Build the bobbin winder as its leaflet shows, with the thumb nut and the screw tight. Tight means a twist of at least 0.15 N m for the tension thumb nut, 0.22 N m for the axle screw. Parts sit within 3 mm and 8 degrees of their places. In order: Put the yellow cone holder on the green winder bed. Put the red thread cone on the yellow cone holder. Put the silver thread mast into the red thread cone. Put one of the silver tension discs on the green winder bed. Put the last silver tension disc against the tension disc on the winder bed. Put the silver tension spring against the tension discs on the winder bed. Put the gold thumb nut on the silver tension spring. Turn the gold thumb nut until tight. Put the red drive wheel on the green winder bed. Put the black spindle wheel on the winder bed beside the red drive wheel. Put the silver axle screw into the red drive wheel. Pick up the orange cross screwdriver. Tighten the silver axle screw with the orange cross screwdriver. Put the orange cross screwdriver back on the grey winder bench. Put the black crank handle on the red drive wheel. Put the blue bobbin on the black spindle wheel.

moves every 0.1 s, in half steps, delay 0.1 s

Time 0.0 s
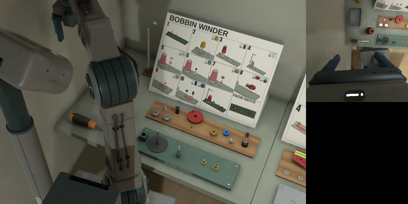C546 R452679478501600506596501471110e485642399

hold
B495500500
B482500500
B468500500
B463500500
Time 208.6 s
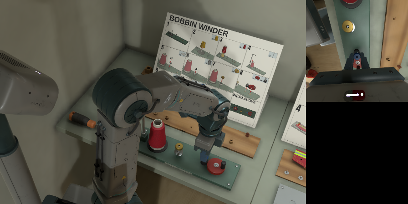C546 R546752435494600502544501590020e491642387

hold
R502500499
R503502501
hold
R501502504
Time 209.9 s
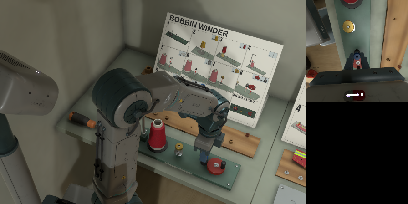C546 R546752435494600502544501590020e491642387

hold
R501504502
R500508500
R500512500
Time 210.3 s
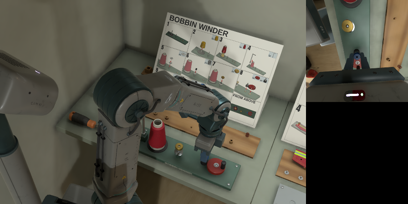C546 R547752435494600502544501590020e492642387

R501512502
R501512502
hold
hold
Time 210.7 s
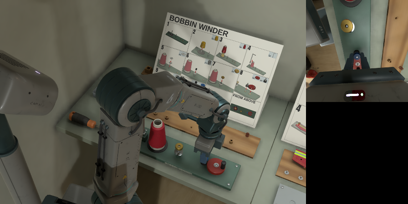C546 R546754435494600501544502590020e493642388

R501500502500500500500
hold
hold
hold
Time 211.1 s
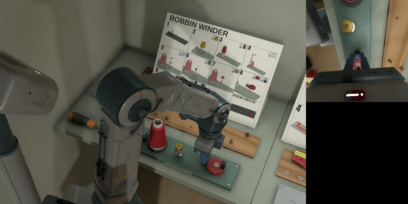C546 R546754435493600501544502590020e493642388

hold
R500500500500500500500
hold
hold
hold
R500500500500500500522
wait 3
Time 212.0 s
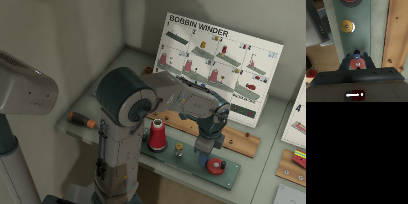C546 R546754435493600501544502590042e493642388

R500496500
R501486502502498499500
R502470503
R503446505
R506426513
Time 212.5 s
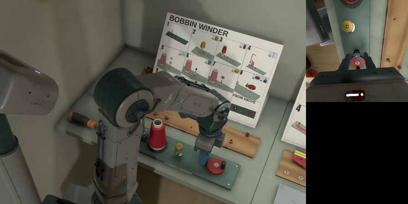C546 R547750436494600502543501590042e490642386

R508416519
R509418523
R509426523
R508436522
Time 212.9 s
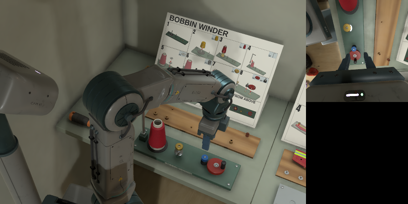C546 R548733440494600502543501590042e486642384

R506452515
R506468508
R505484504
hold
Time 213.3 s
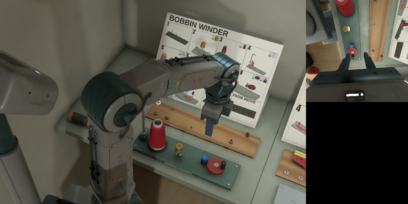C546 R549724442494600502543501590042e486642384

R500500500
hold
hold
hold
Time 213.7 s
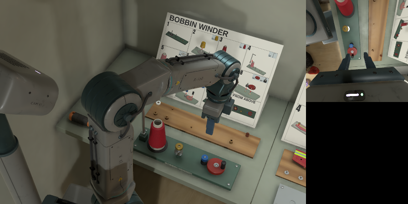C546 R549724442494600502543501590042e486642384

hold
hold
hold
hold
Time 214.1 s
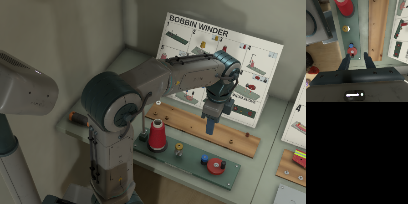C546 R549724442494600502543501590042e486642384

done
